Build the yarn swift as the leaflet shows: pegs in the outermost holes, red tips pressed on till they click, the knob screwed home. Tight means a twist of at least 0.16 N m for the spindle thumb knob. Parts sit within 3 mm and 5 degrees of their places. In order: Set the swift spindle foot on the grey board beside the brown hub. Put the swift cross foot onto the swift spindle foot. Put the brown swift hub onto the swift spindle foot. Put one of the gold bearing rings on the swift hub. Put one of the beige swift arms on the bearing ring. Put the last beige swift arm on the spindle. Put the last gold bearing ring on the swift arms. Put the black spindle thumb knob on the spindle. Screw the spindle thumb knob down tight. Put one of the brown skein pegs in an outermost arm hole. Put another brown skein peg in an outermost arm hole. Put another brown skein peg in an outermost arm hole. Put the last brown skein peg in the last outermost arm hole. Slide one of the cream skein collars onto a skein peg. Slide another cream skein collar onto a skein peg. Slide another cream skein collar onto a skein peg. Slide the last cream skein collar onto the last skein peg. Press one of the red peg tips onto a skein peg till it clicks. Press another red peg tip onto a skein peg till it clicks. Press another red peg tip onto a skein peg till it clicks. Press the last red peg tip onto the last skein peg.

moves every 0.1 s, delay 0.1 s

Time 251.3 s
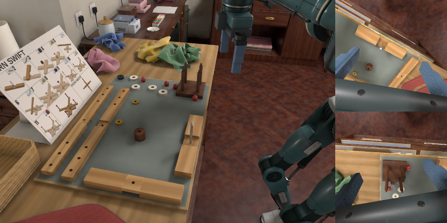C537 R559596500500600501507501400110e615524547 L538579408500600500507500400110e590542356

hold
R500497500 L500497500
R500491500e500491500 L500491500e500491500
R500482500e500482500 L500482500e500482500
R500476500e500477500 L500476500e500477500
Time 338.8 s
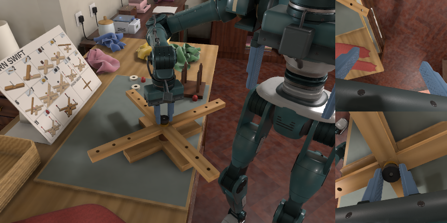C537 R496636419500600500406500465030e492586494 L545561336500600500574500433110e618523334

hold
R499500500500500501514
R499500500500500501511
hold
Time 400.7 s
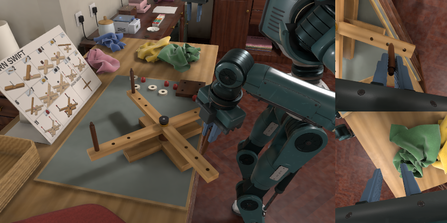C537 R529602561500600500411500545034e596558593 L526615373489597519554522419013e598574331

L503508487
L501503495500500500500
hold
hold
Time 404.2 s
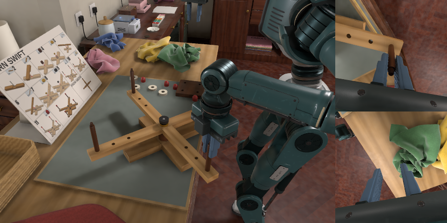C537 R529602561500600500411500545034e596558593 L526624370500600499555500416013e588567329

hold
hold
hold
hold
R493509488497497501500 L501492500e503505500
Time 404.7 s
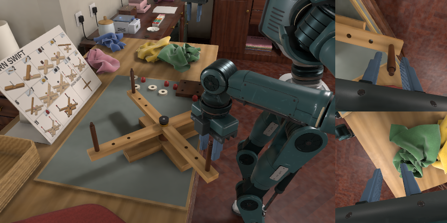C537 R529602561500600500411500545034e596558593 L526624370500600499555500416034e588567329

R486519474495494502527 L501482500
R479527461492492503500 L499468500
R475532454490491504500e474513490 L499458500
R473535451489490504500e472514488 L500458500
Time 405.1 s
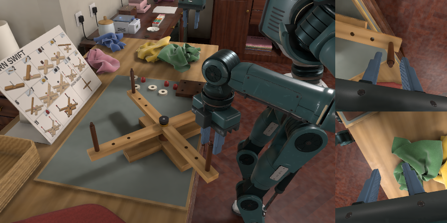C537 R524609551498600493408500538045e590561592 L526616370499600500555500416034e588568330

R473536450489489504500 L500465500
R472536449489489504500 L500480500
R472535449488489503500 L500493500
R473534449488489503500 L500499500
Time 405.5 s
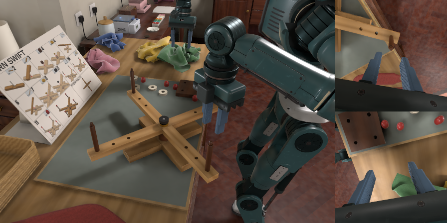C537 R512624530495597477403500523061e577568585 L526602370499600500555500416034e585567329

R474534449488489503500
R473534449488490502500e471525466
R474533451489490501500e472524462
R478528459491491501500e477521464
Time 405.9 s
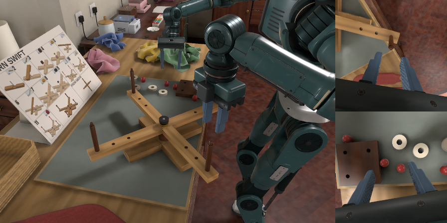C537 R501639508497592460400500507061e564580572 L526602370500600500555500416034e585567329

R484522469493493501500e484517470
R490512483495497501500
R496504494
hold
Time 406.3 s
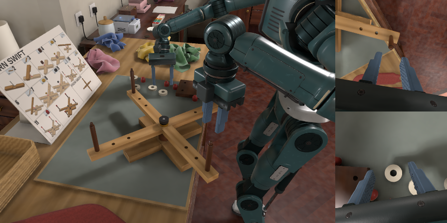C537 R494649495502587450400500497061e556587560 L525602370500600500555500416034e585566329

hold
R501506502
R501513502
R501517502
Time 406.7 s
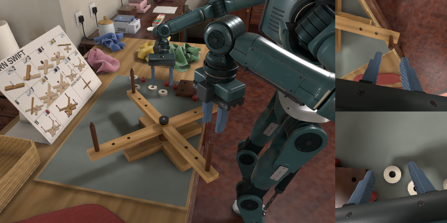C537 R494650495501587450400500497061e557587559 L526602370500600500555500416034e585566329

R500517501
R500515501
R500512500
R500507500
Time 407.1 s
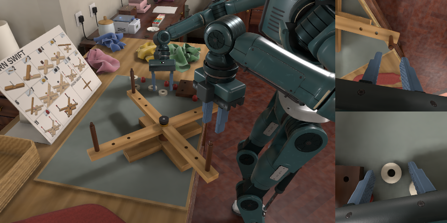C537 R494657496501587450400500497061e557590558 L526602370500600500555500416034e585566329

hold
hold
R500500500500500500460
R500500500500500500460
R500500500500500500460
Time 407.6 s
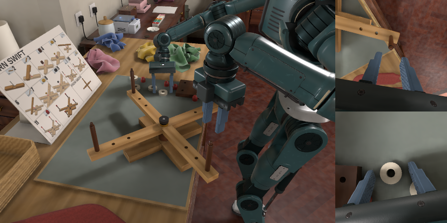C537 R494659496501587450400500497060e557591557 L526602370500600500555500416034e585566329

R500500500500500500460
R500500500500500500460
R500500500500500500490
R500500500500500500490
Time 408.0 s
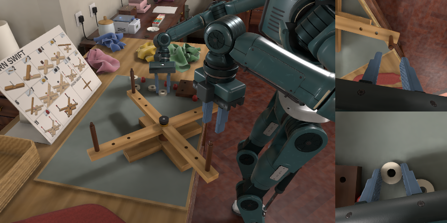C537 R494659496501587450400500497035e557591557 L526602370500600500555500416034e585566329

R500500500500500500490
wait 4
R499492499
R497483497500501500500
R492470491500504500500
R487461485500507500500e489481499
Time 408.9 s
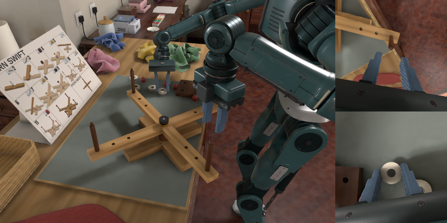C537 R494655495501587450400500498035e557590558 L525602370500600500555500416034e585566329

R481454479500509500500
R478451476500511500500
R477450475500512500500
R477451475500512500500
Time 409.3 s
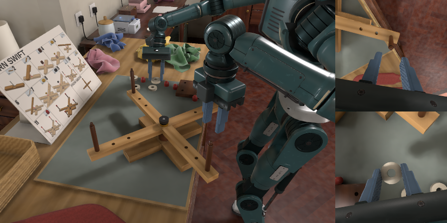C537 R486637487494587450401500511035e551581555 L526602370500600500555500416034e585567329

R476451475500512500500
R476454474500513500500e483471476
R474463472500514500500
R474476472500513501500
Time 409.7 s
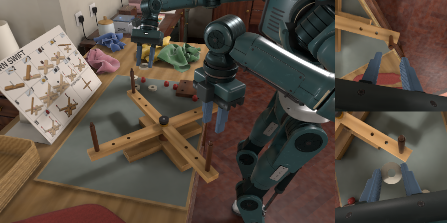C537 R475616476485587452404500529035e544571546 L525602370500600500555500416034e585566329

R479492478500510501500
R486503486500507501500
R493505494500504500500
hold
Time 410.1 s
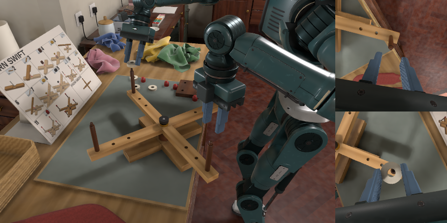C537 R467610467478587455410499543034e540566535 L525602370500600500555500416034e585566329

R500500500
hold
R500501501
R500502501
R500504501
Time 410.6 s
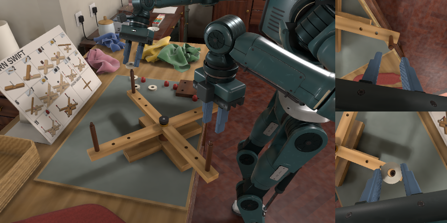C537 R466611466477587456411500545034e540566534 L526602370500600500555500416034e585566329

R500508501
R500512501
R500516501
R500520501
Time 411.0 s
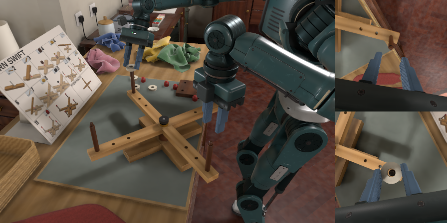C537 R466614467477587456410500545034e540568534 L526602370500600500555500416034e585566329

R500526500
R500533500
R499537500
R499535500e502514493
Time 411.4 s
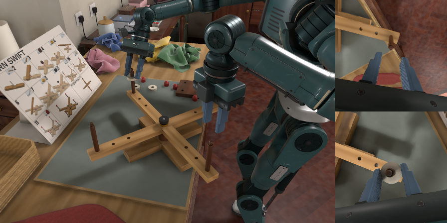C537 R466625467478587456410500545034e541574533 L526602370500600500555500416034e585566329

R500527499
R500518500500500501520
R500510501
hold
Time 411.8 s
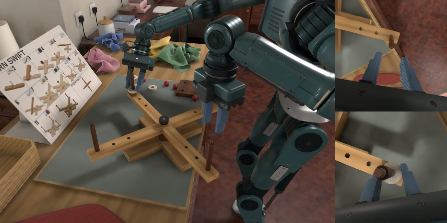C537 R466637467477587456410499544038e542579531 L526602370500600500555500416034e585566329

R500500500
hold
hold
hold
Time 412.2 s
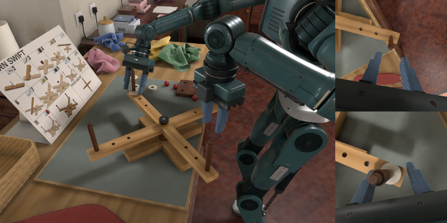C537 R466638467477587456410499545054e542580530 L526602370500600500555500416034e585566329

hold
hold
hold
hold
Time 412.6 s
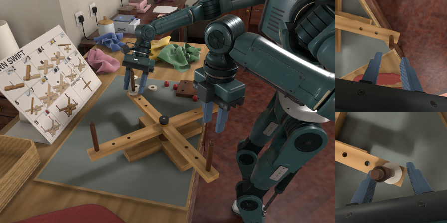C537 R466638467477587456410499544054e542580530 L526602370500600500555500416034e585566329

hold
hold
R500498500 L499501503
R500491500 L495504514501497499500
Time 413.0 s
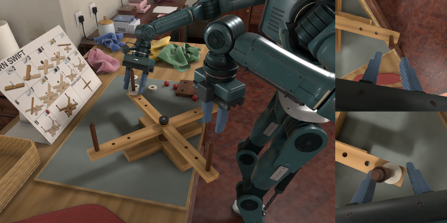C537 R466638467477587456410499544054e542580530 L526602370500600500555500416034e585566329

R500480500 L491508529502494497527
R500464501 L487512543503490496500
R502453502 L484514553504488495500
R508451509e499475521 L483515558504487495500
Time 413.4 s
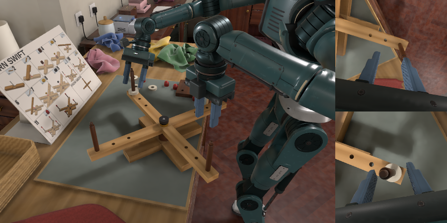C537 R466630467477587456410499545054e541576533 L522605381503600502562500421044e575560330

R516458518 L483515559505487495500e445470524
R527471531 L482515560506487496500e448475528
R537482542500500499500 L481514560506487497500e450480533
R542489548 L482515560506487496500e453490535
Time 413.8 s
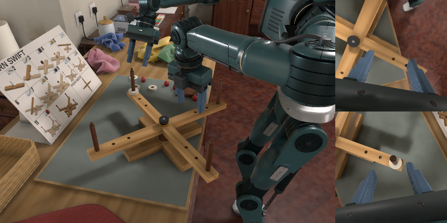C537 R473612474476587456411499545054e543567546 L514611406510599510575499434061e551548340

R543492549 L481515560506487497500e457493538
R543493549 L481516560506487497500
R544493549 L481515560507487497500
R544493549 L481514561507487498500
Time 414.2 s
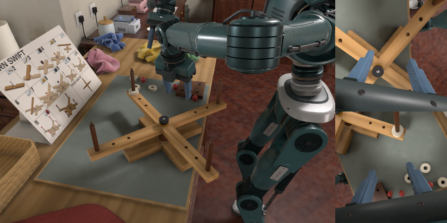C537 R490607495476587456411499545054e558566570 L507618432513597519586499450061e532544357

R544493548 L480514560507487498500
R543493548e553492534 L480514560507487498500e476509543
R541493547 L480515560507486499500e479512545
R536494540 L479515561507487499500e483513545
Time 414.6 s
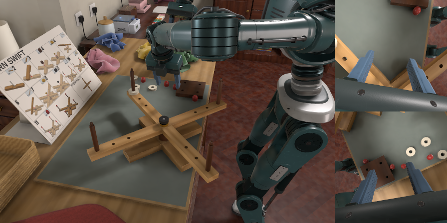C537 R509604515476587456411499545054e580565587 L499625457512595530594498467061e520548376

R528495531 L479515560508487499500
R515498518501499500500 L479517559508487500500
L480521556507487500500
L481528552506489501500
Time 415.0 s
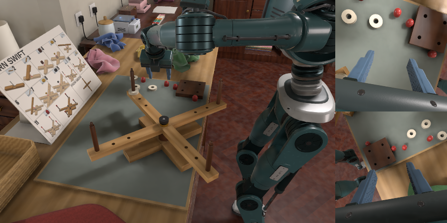C537 R521601529476587456411498545054e596562593 L490632483507591541599499486061e514555396

L482534546506490501500
L486532537505492501500
L489526527504493501500
L493515514
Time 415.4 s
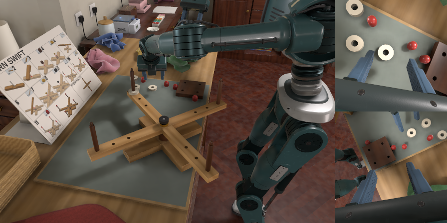C537 R521601529477587456410499545054e596562593 L484645502501587549600499500061e514568414

L497505504
hold
hold
hold
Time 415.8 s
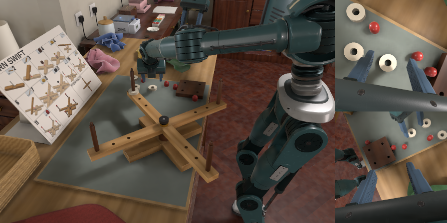C537 R521601529477587456410499544054e596562593 L482649506499586550600499503061e515571418

hold
L499500500
hold
L499500500
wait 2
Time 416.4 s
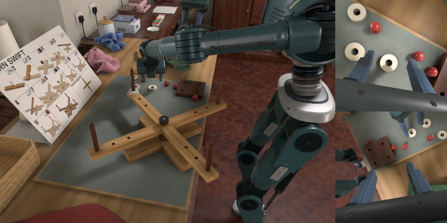C537 R521601529477587456410499544054e596562593 L482649506499586550600500503061e515571418

hold
L500506500
L500513499
L500517499
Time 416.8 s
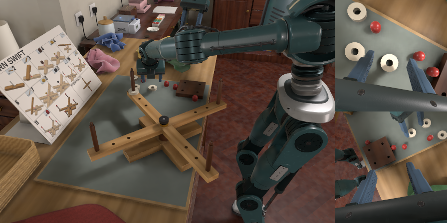C537 R521601529477587456410499544054e596562593 L482651506499586550600500503061e515572418

L500516500
L500514500501500501500
L500512500
L500507500
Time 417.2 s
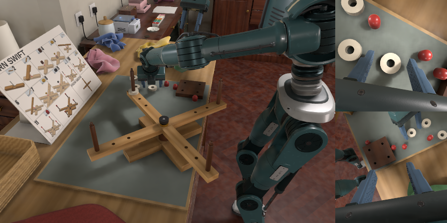C537 R521601529477587456410499544054e596562593 L482657506498586551600500503061e516577419

hold
hold
L500501500499500500460
L500500500499500500460
L500500500500500500460
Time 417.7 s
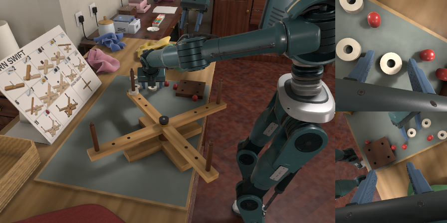C537 R521601529477587456410499544054e596562593 L482658506498586551600500503058e517578420

L500500499500500500460
L500500500500500500460
hold
L500500500
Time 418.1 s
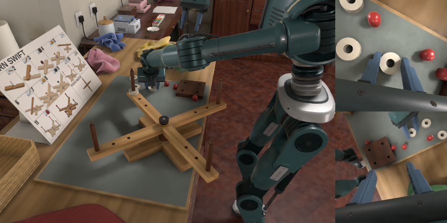C537 R521601529477587456410499544054e596562593 L482658506498586550600500503035e517578420

hold
hold
L500492499
L499482497
L497468492500499500500
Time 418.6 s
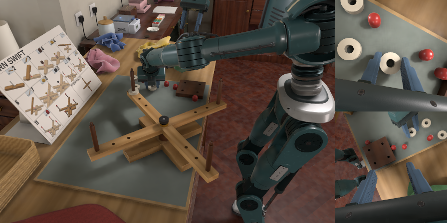C537 R521601529477587456410499544054e596562593 L482656505498586550600501503035e516577419

L496457486
L494449479500498499500e493463472
L493448474500498499500e496463468
Re500500500 L491450468500498500500e499467465
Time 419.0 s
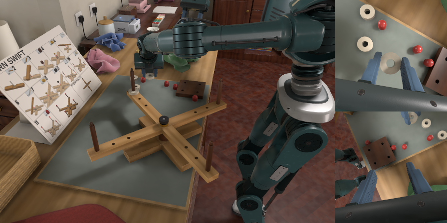C537 R521601529477587456410499544054e596562593 L480637498497586550600500506035e513564410

L490453463500498500500e502472463
L488455460500498499500e505476463
L488460457500497499500e508480462
L487466454500497500500e510485462
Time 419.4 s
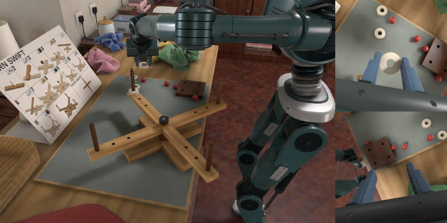C537 R521601529477587456410499544054e596562593 L475617483495586551600500509035e514552394

L485474451500497500500e512490463
L484485447500496499500e513497464
L483494443500496499500e514501465
L482498441500496499500
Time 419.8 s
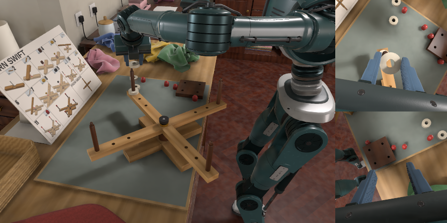C537 R521601529477587456410499544054e596562593 L469608461493586550599500515035e519547378

L482500441499496500500
L482501442499496500500
L482500442499496500500
L482500441500495499500
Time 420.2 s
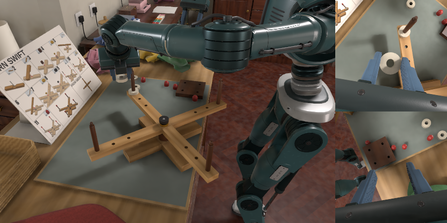C537 R521601529477587456410499544054e596562593 L461608435490587549598500521035e525549365

L483500441500495500500
L482500441500496500500e511503487
L483500442500496500500e506501492
L483501445500496500500
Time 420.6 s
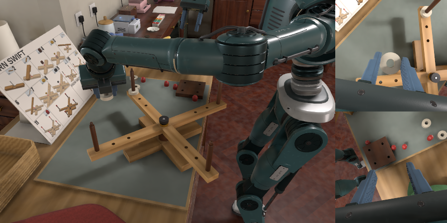C537 R521601529477587456410499545054e596562593 L454608410487586549596499527035e530552358

L485504450499496500500
L489507464
L493509478
L496507491500499501500
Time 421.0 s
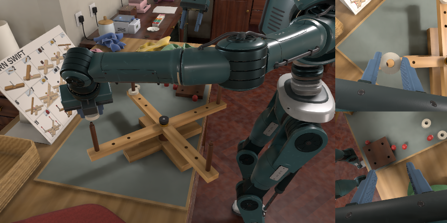C537 R521601529477587456410499545054e596562593 L448610391485587548595499531035e531554357

hold
hold
hold
hold
L500502500
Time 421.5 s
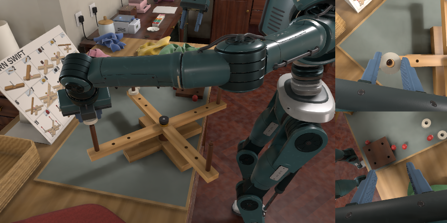C537 R521601529477587456410499545054e596562593 L448611390484587547595500532035e530555357

L500504501
L499508501
L499512501500500501500
L500516500
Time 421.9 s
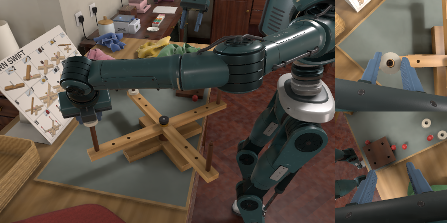C537 R521601529477587456410499544054e596562593 L447614390484587547595500532035e530555357

L500519500
L500527500
L499533500
R500500500 L500537500
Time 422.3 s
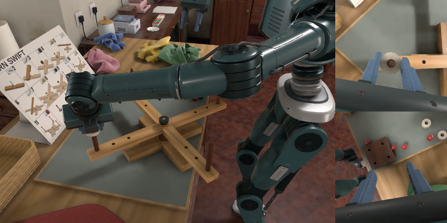C537 R521601529477587456410499544054e596562593 L448623390483586547595501532035e530559358

L500535500
L499528500
L499519500500500500519
L500509500
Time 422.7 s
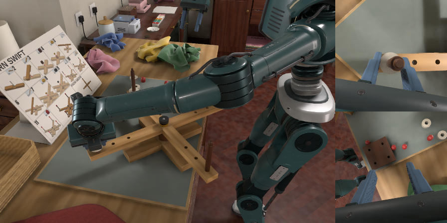C537 R521601529477587456410499544054e596562593 L447637390483586548595501532035e528566361

hold
hold
L500500500
hold
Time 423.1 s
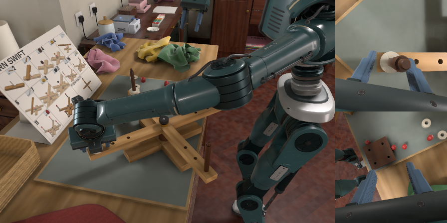C537 R521601529477587456410499544054e596562593 L447638390483586548595501532054e528567362

hold
hold
hold
hold
